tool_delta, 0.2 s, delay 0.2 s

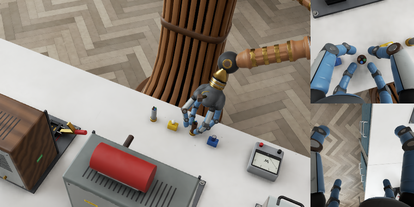R -501 886 1388, -6 99 -14, -92 -11 -37, 195, tips 0 -110 179, 109 0 179, 0 109 179, -109 0 179. L 214 1170 830, -36 83 -43, -92 -40 2, 48, tips 0 33 179, 34 0 179, 0 -34 179, -34 0 179. Camera 2119, 4 78 62, 100 -5 0

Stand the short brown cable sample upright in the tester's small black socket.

R500500500 L500500501500500500486t500492500i494500500m500506500r506500500
